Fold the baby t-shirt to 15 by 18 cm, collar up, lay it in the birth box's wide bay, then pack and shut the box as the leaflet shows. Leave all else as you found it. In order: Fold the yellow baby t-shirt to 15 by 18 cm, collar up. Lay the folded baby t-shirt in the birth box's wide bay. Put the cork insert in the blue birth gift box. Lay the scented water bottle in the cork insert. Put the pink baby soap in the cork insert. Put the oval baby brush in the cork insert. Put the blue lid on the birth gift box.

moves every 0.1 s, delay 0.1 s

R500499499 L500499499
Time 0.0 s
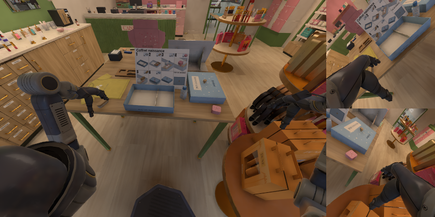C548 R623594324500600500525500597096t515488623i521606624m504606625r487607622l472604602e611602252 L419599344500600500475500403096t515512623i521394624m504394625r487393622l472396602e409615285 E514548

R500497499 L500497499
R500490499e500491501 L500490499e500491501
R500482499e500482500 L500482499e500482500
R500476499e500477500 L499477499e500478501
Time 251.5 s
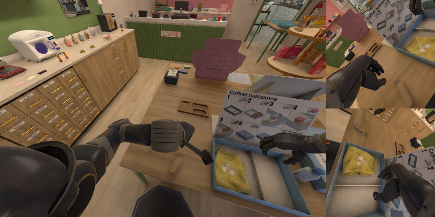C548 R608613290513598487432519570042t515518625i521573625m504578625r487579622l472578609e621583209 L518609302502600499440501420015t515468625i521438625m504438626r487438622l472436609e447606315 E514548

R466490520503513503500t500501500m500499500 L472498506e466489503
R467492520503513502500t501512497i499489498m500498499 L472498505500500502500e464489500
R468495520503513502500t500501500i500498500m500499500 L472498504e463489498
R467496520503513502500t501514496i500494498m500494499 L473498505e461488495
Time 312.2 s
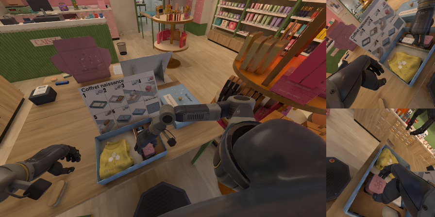C549 R479639304500600500409500459051t515512624i524578625m506577626r490542556l478542551e579585324 L419606277500600500499500400015t515468625i521438625m504438626r487438622l472436609e387600195 E474549

hold
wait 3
R501500499
hold
hold
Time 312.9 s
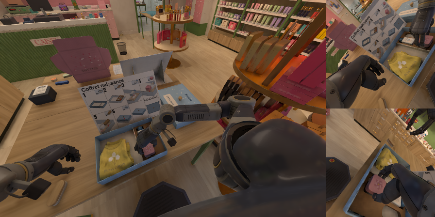C549 R479639304500600500409500459051t515512624i524578625m506577626r490543556l478542551e579585324 L419606277500600500499500400015t515468625i521438625m504438626r487438622l472436609e387600195 E474549

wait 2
R500501500
R500502500
R501504500
R502505500
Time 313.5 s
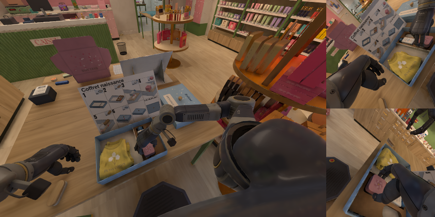C549 R479641304500600500409500459051t515512624i524578625m506577625r490543556l478542551e579585324 L419606277500600500499500400015t515468625i521438625m504438626r487438622l472436609e387600195 E474549

R501505500
R500505500
R500505500
R500505500
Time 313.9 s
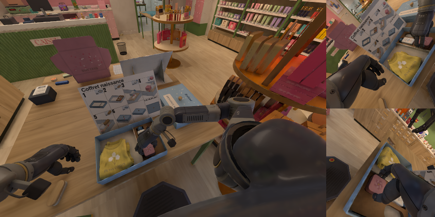C549 R479643304500600500409500459051t515512624i524578625m506577625r490543556l478542551e579586323 L419606277500600500499500400015t515468625i521438625m504438626r487438622l472436609e387600195 E474549

R500505500
R501505499
R501504499
R501503500
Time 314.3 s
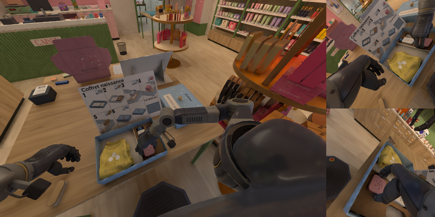C549 R479645304500600500409500459051t515512624i524578625m506577625r490543556l478542551e579588323 L419606277500600500499500400015t515468625i521438625m504438626r487438622l472436609e387600195 E474549

R501502500
R500499499
hold
hold
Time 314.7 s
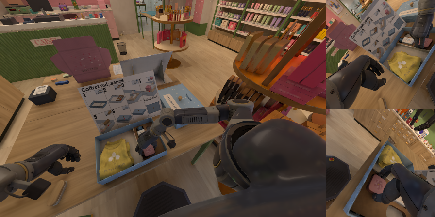C549 R479645304500600500409500459051t515512624i524577625m506577625r490543556l478542551e579588323 L419606277500600500499500400015t515468625i521438625m504438626r487438622l472436609e387600195 E474549

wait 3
R501500500t501515498i499493499m500492498
Rt500504500i500498500m500498500
Rt500499500i500501500m500501500
Rt500498500i500502500m500502500
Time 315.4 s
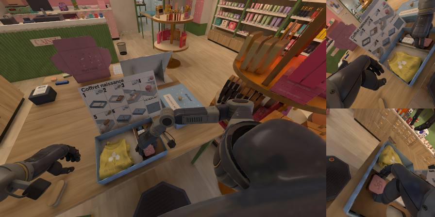C549 R479646304500600500409500459054t515509624i524578626m506578625r490543556l478542551e579588323 L419606277500600500499500400015t515468625i521438625m504438626r487438622l472436609e387600195 E474549

Rt500498500i500504500m500504500
Rt500498500
Rm500504500
Rt500501500
Rm500504500
Ri500502500m500505501
R499499499
R500496499
R500493499500501500500i500502500m499505500
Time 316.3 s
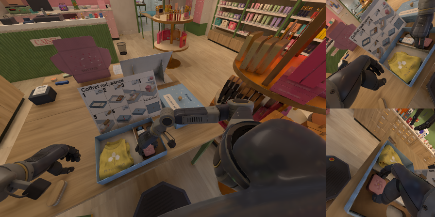C549 R479645305500600500409500459058t515509624i524582625m506580625r490543556l478542551e579588323 L419606277500600500499500400015t515468625i521438625m504438626r487438622l472436609e387600195 E474549

R501488499i500501500
R502484500500501500500m500501500r500500501l500500501
R503483501t500501500m501499500r500500503
R503484502500501500500m501498500r500499503l501498505
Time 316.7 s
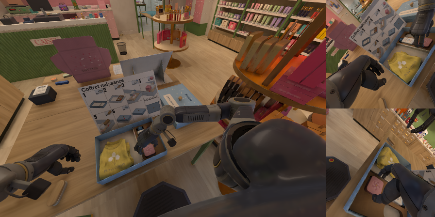C549 R480640305500600500408500460060t515509624i524583625m506585626r490543556l478542552e580585323 L419606277500600500499500400015t515468625i521438625m504438626r487438622l472436609e387600195 E474549

R503485502500502500500t500501500r500498506l500499503
R502487501t500501500r500499503l500499502
R502490501500501500500l501498503
R502493501500501500500t500501500r500500502l501498503
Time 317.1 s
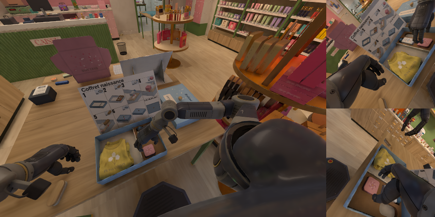C549 R481634306500600500408500462058t515510624i524583625m506583625r490541561l478540555e581583323 L419606277500600500499500400015t515468625i521438625m504438626r487438622l472436609e387600195 E474549

R501496501
Rl500500502
Rr500500502
Rl500501501
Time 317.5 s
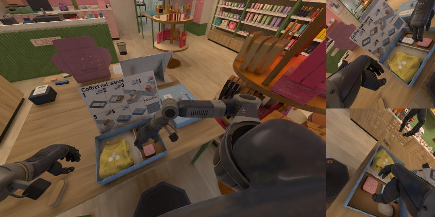C549 R481632306500600500407500463058t515510624i524583625m506583625r490541565l479538559e581582323 L419606277500600500499500400015t515468625i521438625m504438626r487438622l472436609e387600195 E474549

Rr500500502l500501501
Lt500506501i501493502m500496501r501501499
Lt499519502i502478503m500484502r501512491l502505498
Lt500534501i502466501m501474503r502521473l507521485
Lt500536497i502467497m502464499r502521455l507525469
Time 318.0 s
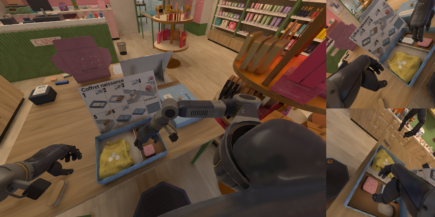C549 R481632306500600500407500463058t515510624i524583625m506583625r490541566l478539560e581582323 L419606277500600500499500400051t515486627i523416629m504423628r488451610l476444605e387600195 E474549

Lt501526496i501478496m502472498r502510457l504518457
Lm502482497r500500474l500505468
Lr500499493l500500486
Lr500500498l500498495
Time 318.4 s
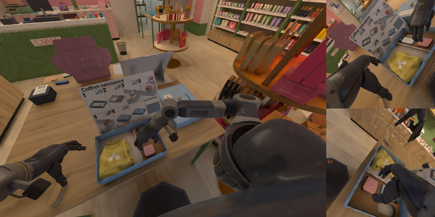C549 R481632306500600500407500463058t515510624i524583625m506583625r490541566l478539560e581582323 L419606277500600500499500400096t515512623i524394624m506395626r490460568l478462562e387600195 E474549

R502498500 L499500498r500500498
R506495504500503500500 L495503496
R513491509500506500500e515492492 L489506493l500500499
R521486516500510500500e524489485 L482509489500499500500
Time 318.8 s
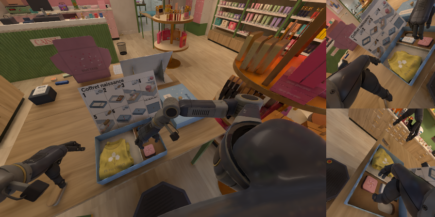C549 R484630308500600500406500467058t515510624i524583625m506583625r490541566l478539560e585581321 L416608275500600500499500400096t515512623i524394624m507394625r490460566l479461560e390602191 E474549

R527483521500513500500e529488480 L477513487
R528482523500513500500 L475513487500499500500
R526484525500513500500 L475512488
R525486525500514500500 L476511489500499501500
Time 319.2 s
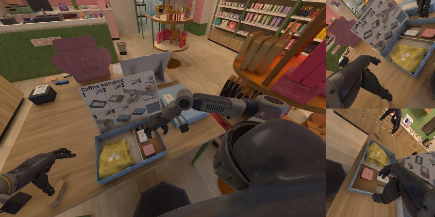C549 R495622319499600500401499486058t515510624i524583625m506583625r490541566l478539560e596576312 L405613270501600500501500400096t515512623i524394624m507394625r490460566l478461560e400607182 E474549

R525489525500514499500 L479512490
R524490526500513499500e515491482 L482511490e518511496
R524492527500513500500e513491483 L485510491500499500500e519516503
R523495526501514500500 L487509492e517517508
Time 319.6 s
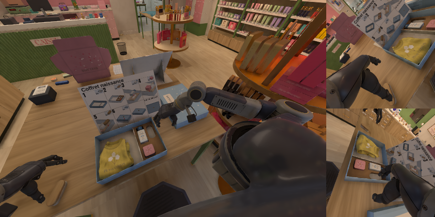C549 R505618330500600500400500507058t515510624i524583625m506583625r490541566l478539560e604573303 L397618266500600500502500400096t515512623i524394624m507394625r490460566l478461560e409613180 E474549

R522497525501514500500 L489508493e515517510
R521496525500514500500 L490508494e514516512
R520495526500514500500 L491508495500499500500e513514512
R519495526500513499500 L491507495e511510509
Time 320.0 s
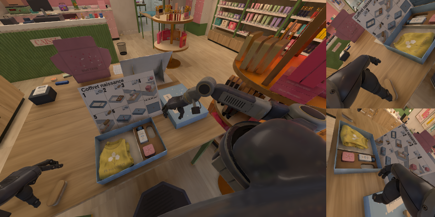C549 R515617342499600500404499528058t515510624i524583625m506583625r490541566l478539560e607572298 L392622264500600500503500400096t515512623i524394624m507394625r490460566l478461560e415620185 E474549

R519496526500513499500 L491507494e508507506
R518497525500514500500 L491508495e508506505
R516498525501514500500 L492509495e508506505
R515499525501514500500 L493508495e509507507
